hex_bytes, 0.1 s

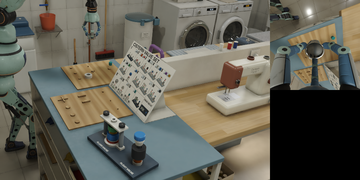R -230 693 1962, 0 100 0, 94 0 -35, 49, tips 0 -34 146, 28 16 146, -27 15 146. Base. Camera 902, 3 48 88, 100 -6 0

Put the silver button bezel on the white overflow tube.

800800800800800800C398008008008008008008008008006A27DF7FB
